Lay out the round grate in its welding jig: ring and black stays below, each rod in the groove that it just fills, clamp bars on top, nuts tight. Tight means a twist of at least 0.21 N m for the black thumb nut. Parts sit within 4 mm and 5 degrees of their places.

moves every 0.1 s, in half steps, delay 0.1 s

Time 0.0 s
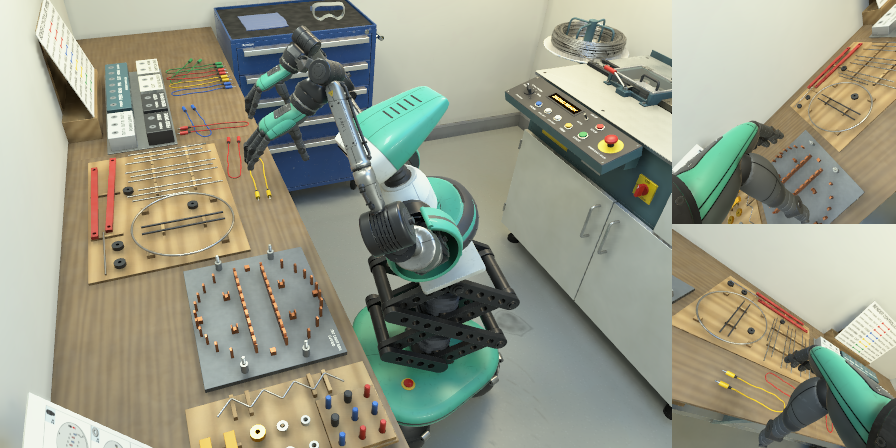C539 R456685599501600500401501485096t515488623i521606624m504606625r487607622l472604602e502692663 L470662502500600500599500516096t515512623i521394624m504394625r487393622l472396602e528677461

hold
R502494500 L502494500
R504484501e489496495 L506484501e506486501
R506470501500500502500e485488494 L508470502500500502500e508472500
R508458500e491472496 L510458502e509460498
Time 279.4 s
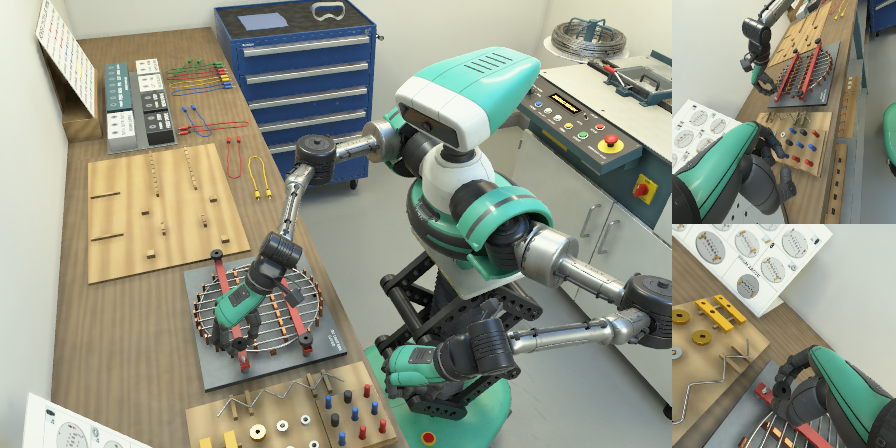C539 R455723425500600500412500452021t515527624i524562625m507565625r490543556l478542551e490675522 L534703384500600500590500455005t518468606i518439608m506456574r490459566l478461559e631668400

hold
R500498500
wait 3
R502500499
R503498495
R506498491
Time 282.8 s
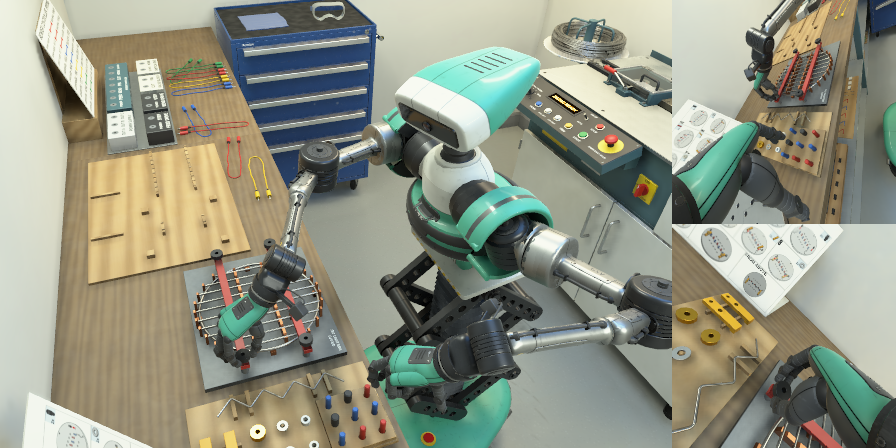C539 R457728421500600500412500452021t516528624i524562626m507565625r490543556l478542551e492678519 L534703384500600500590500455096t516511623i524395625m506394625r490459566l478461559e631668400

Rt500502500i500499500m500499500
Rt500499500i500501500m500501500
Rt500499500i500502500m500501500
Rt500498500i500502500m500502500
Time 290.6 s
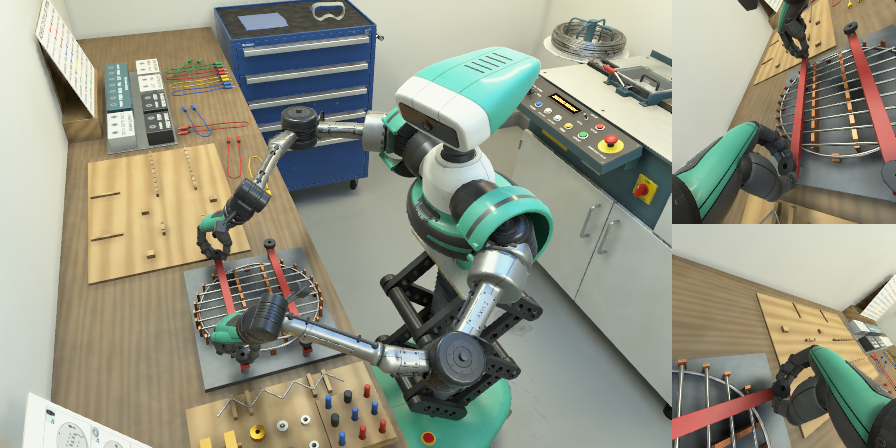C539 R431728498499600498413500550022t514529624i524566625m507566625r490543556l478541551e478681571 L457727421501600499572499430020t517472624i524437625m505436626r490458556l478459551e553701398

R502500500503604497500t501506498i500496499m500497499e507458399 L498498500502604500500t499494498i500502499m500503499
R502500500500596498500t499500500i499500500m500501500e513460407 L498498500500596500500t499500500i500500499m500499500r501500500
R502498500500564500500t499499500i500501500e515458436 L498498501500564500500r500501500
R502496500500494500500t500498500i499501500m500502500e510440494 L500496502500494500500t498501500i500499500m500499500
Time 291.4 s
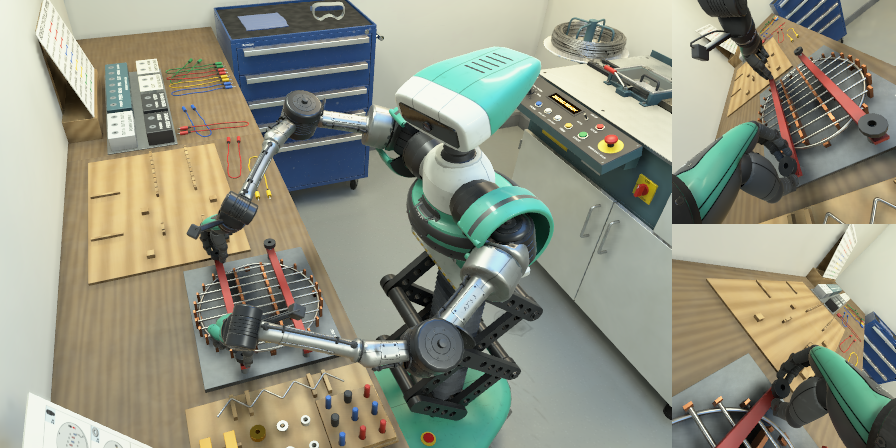C539 R431728498500600500421500562032t514524624i524571626m507571625r490543556l478541552e480663561 L456727421500600499561499421030t516476625i524432625m506431626r490458556l478459551e548699401

R500498502500390500500m500503501r500498504 L500500502502390500500t499504500i500494500r500502508
R500498502500390500500r500497504l501498503e514504600 L500500502502390500500r500501506e543496475
R500498500500390500500t501499500r500498504l501498503 L500500502500390500500l500500502
R498498500498394500500l501499503 L500498502500394500500r500500502l500500502
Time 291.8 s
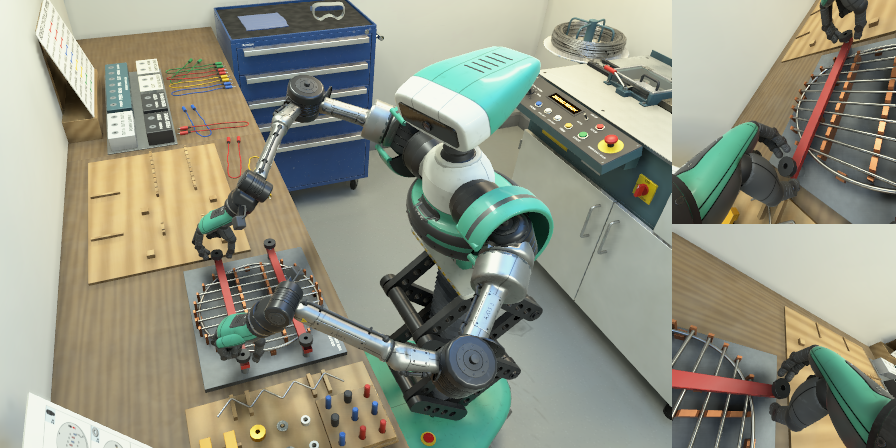C539 R431728498501600501401501485039t514520624i523574626m507574626r490539562l479539556e482664582 L456727422501600500600499490040t515481625i524426625m506426626r490460564l479461556e558700395

R498500501498398501500e518522566 L500500500500398500500r500500502
R495498503498404501500r500500502l500500502 L498500500500404500500l500500502
R496498501498412501500r500501501 L498498500500410500500
R496498501498416500500r500501501 L498500500499414498500
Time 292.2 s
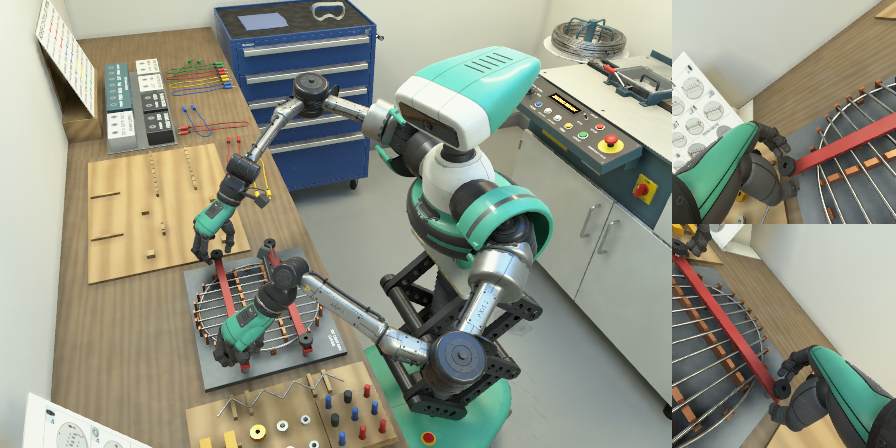C539 R431728498500600501429501429039t515520624i523574626m507574626r490539565l479539558e484667590 L456727422499600501586500551040t515480625i524426625m506426626r490460566l478461558e554701398

R498498501500416500500r500501501l500500501 L500500498499414498500l501500501
R496498501500416500500e485562478 L500500500499414498500e437494549
R498500500498418500500i500499500m500499500 L500500500499416498500t500498500m501502499
R500504502499422498500t500505500i500497500m500496499r500500499l500501500 L500500502501422496500t500493499i500503500m500504499r500500499l500500499e445458541
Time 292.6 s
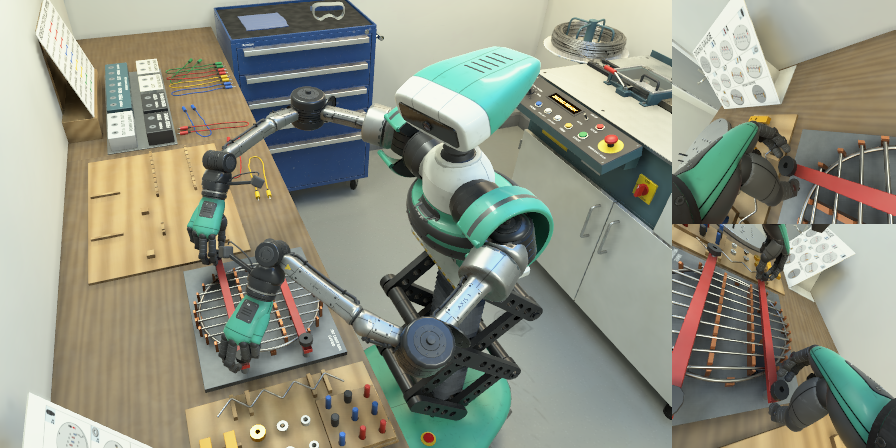C539 R430728498500600501483501401039t515520624i523574626m507574626r490540566l478539559e483676590 L456727421499600500540500592040t515480625i524426625m506426626r490460566l479461559e542701406

R500498500500424500500t500502501m500497500r499500500 L500500502501426496500t500497500i500502500m500503500r500500501l500501500e453410526
R500498498502418500500t500507501i500493500m500492500r500500501 L502498499499418498500t500493500i500507500m500507500r500500501l500500501e453384534
R500500498502404500500t500510500i500489500m500490500r500500501 L503498495499404498500t500492500i500511500m500510500r500500501l500500501e449388560
R500500498500418500500t500505499i500497499m500497499r501500500 L501494494500416500500t500496499i500502499m500502499r500500499l500499500e459420562
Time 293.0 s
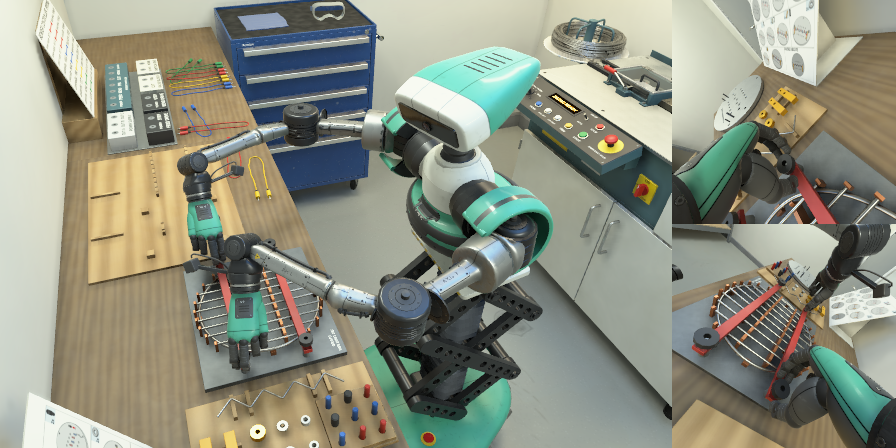C539 R430728498500600500542500409030t515524625i523569626m507568626r490540566l478540559e479682577 L456728422500600500481500598029t515475625i524430625m506431625r490460567l479461560e532686414

R502502500500458500500t501509497i500495498m499496498r500500497l501500498 L500494498500456500500t500492498i499502499m500503498r500500497l500500497
R501500502t501515495i499494497m499495497 L502494500t502486496i499502499m500505497l501500497
Rt500513497i499494499m500495499r500500497l501500497 Li499505499r500500497l501500497
Rt500508498i499495499m500496499r500500497 Lt502486496i499506499m500507498r500500497l501499497
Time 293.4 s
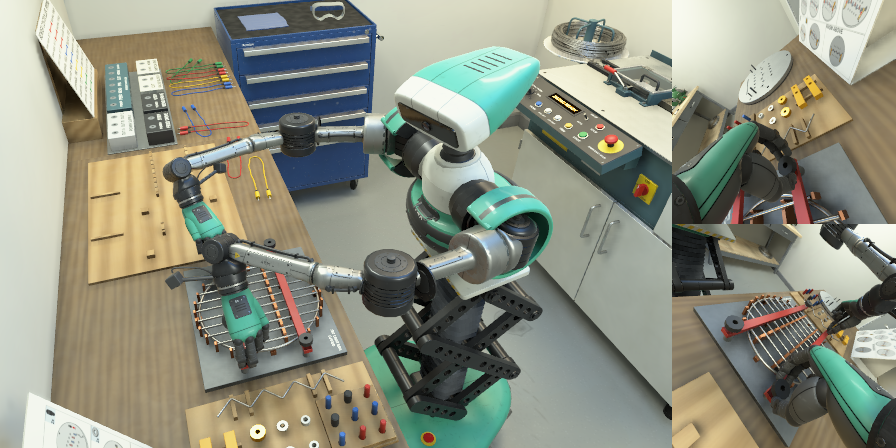C539 R430728498500600499566499425022t515529624i524566625m506565625r490540564l479540557e477682563 L456727421500600500454500589023t515471624i524434625m506433625r490460564l479461557e526676422

R500498500502524500500t500510498i499494499m500495499r500500497l500500498 L500496500500524502500t502485496i499507498m500508498r500500497e512478482
R500498500502568500500t500509498i499495499m500496499r500500497l500500498 L500496500500568502500r500500497l500500498e536452453
R501498502500600500500m500497499r500500497l500500498 L502498499500598500500i499505499r500500497l500500498e557452431
R501498502498610500500t502510498i499494499l500501498 L504498499500610498500l500500498
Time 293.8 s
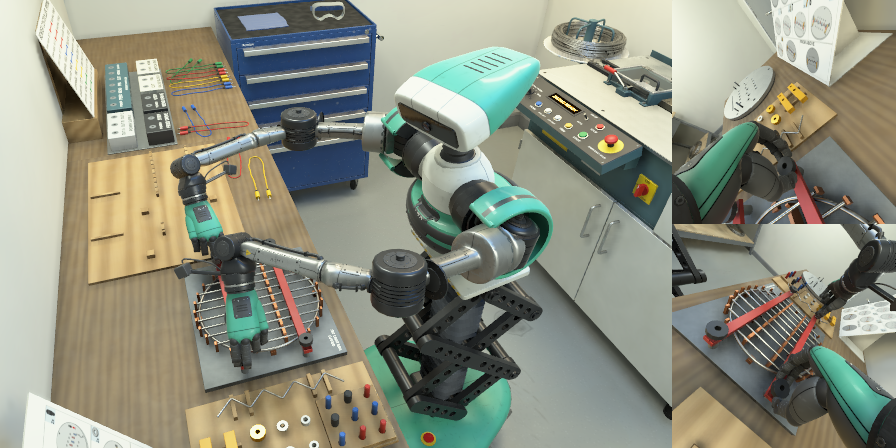C539 R430728498500600501529501404021t514529624i524566625m506565625r490540560l479540555e479681577 L456727421500600500494500600021t517471624i523436624m506435625r490460560l479460554e533669414

R502498500498606501500t503511497i499493498m500496498r500501497l500501498 L504498501500608498500t499485496m500506498r500499497l500499498
R502498500498598501500t504512497i499492498m500494498l500501498 L504498499500600500500
R502498500496594501500l500501498 L502498499500594500500
R502498500498592501500t503514496i499491498m500493498r499501499 L502498499500590500500t496486496i500505499r500499499l500499499e567504452
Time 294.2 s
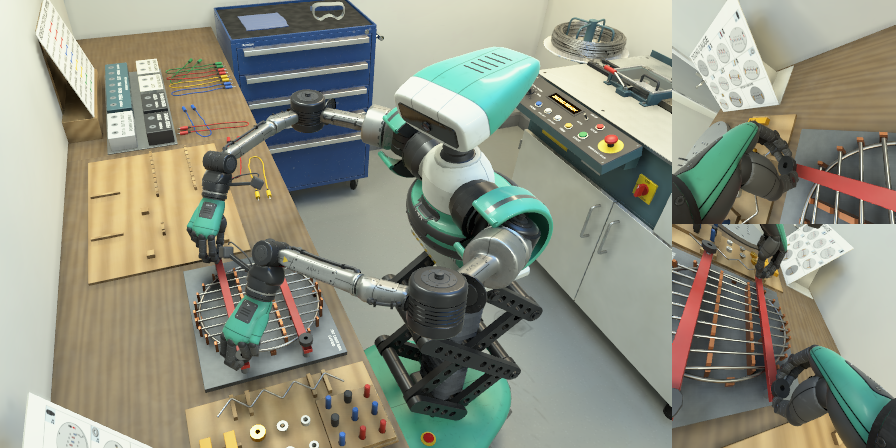C539 R430728498501600501465501406021t514529624i524566625m506565625r491541558l478541552e483678590 L456727422501600500557500582021t518471624i523435625m506435625r490459558l479459552e543668403

R502498499498588500500r499501499l500501499e503488505 L502498499501590502500
R500498498500590500500 L502498499501592502500
R500498498500594500500 L502498499502594500500r499499499
R500498498500594502500t504514496i498491497r500502499 L502498499502594500500e535514481
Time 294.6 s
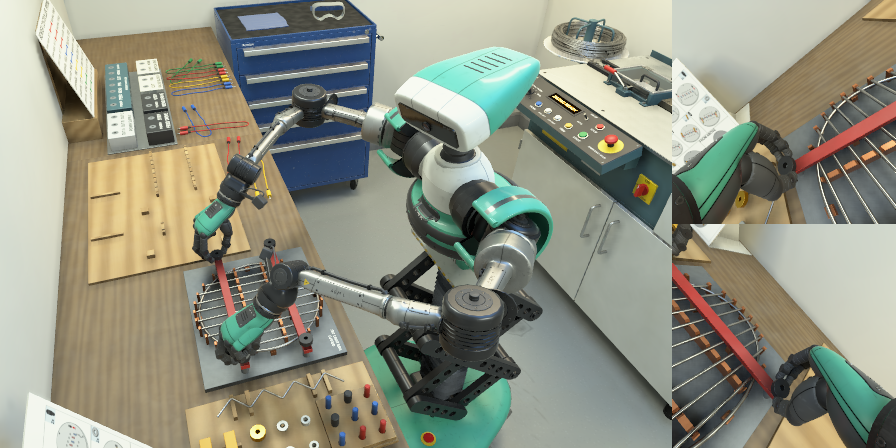C539 R430728498501600499410501456021t514529624i524566625m506564625r490542557l478542551e483675590 L456727422501600500598499521021t516470624i524436625m506434625r490458557l478458551e558671393

R500498498500592502500 L500498498501592502500
R500498500502590500500 L500498498500590502500
R500498500502592499500 L499498498500590502500
R500498498502592499500e485490412 L499496498502592500500e464544514
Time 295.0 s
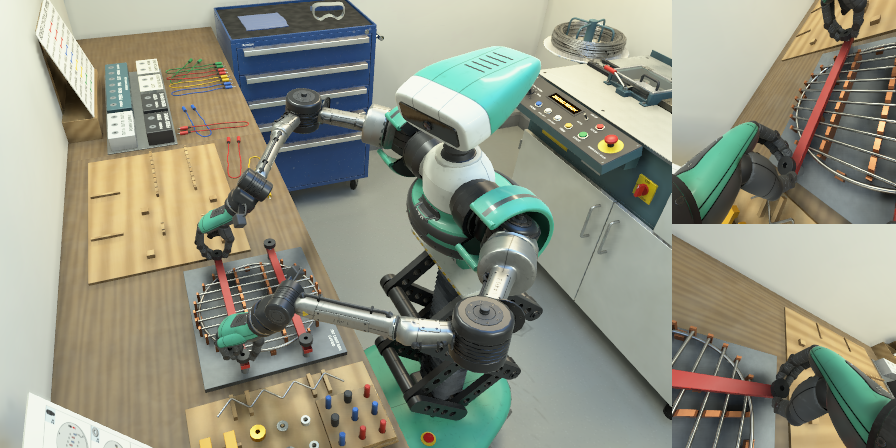C539 R431728498500600499402501521021t515529624i524566625m506564625r490543556l478542551e479674576 L457727422501600499590499456021t516470624i524436625m506434625r490458556l478458551e559676392

R500498500502596500500 L499496498502596500500
R498498500502604500500e496502401 L499498498502604500500
R500498500500606498500t502508498i499495499m500497499e504492396 L498496500502606500500t498493498i500502499m500504499
R500500500500600498500t500501500i500499500m500499500e511478398 L498498500500600500500t500499500i500501500m500501500
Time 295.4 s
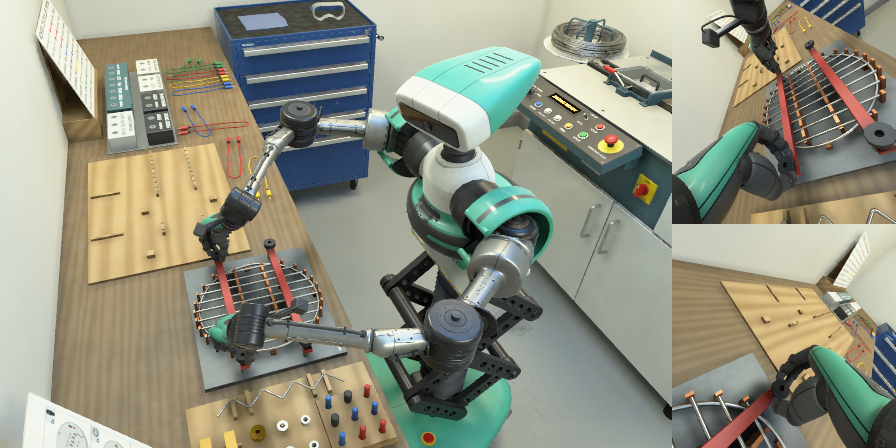C539 R431728498500600499442501581021t514529624i524565625m506564625r490543556l478542551e478672556 L457727421500600500537499407021t516470624i524435625m507433626r490458556l478458551e545682401

R500498500502582500500t501500500i500501500m500501500e516476413 L498498501500584502500t500501500i499500500m500500499
R500496500502518500500t500499500i500502500m500502500e511464470 L500496502500518500500t499502500i500499500m500499500
R500496500500448500500t501499500i500503500m500502500e503452533 L500498502500450498500t499502500i500499500m500498500
R501496502500410500500t501498500i500503500m500502500 L504498501500412500500t499501499i500498499m500497500
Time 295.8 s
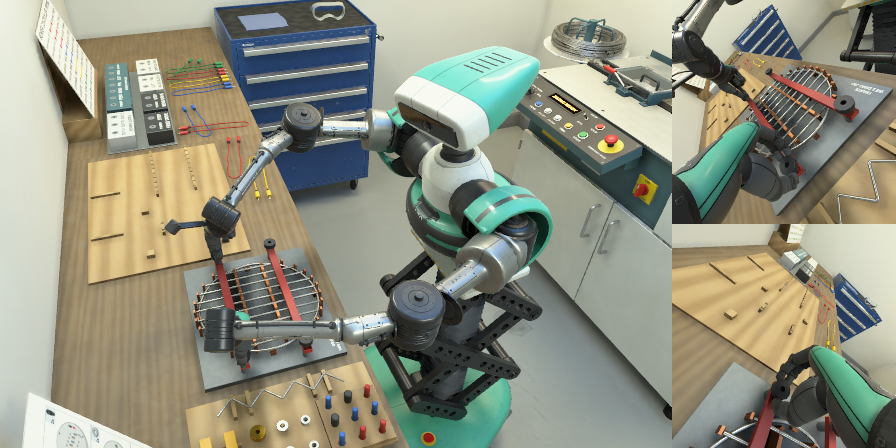C539 R430728498500600500463500593025t514526624i524567625m506566625r490543556l478542551e480667547 L456727421500600499515499401025t517473625i524433625m507432625r490458556l478458551e536681408

R501498502502396500500t501494500i500507500m500508500r500498502l500499502 L503498503500396500500t499507500i500493500m500493500r500501502l500501501
R502500500502396500500t501493500i500505500m500509500r500497504 L501500502502396500500i499492500r501503503l501503503e584484446
R500498500500402500500m500506500r500498507l501498506 L499500504501402502500m500496500r500501506l501502505
R500498502500408500500t500498500r500500505l500499503 L500500502501406502500i500498500r500501504
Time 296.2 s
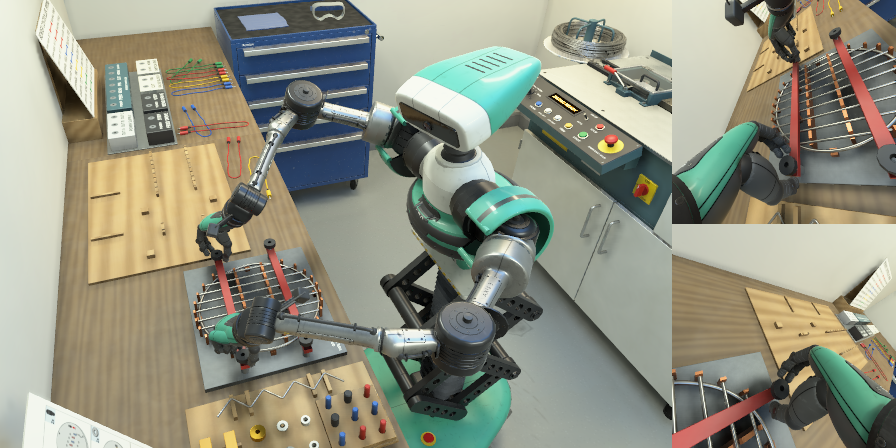C539 R431728498500600500406500535039t515520624i524573625m506574625r490541560l478541554e480661569 L457727421501600499582499443039t516479625i524425625m507426626r490460560l479461554e557679393

R500498502500410502500r500500503e512504583 L500500502501410502500i500501500r500500503
R500498500498412501500r500500502l501499503 L500500502502412500500r500500502l500500502
R500498500498410500500r500500502 L501498502500408500500r500500502e495490503
R498500501500404500500r500500502l501499503 L500502502498404500500r500500502l500500502
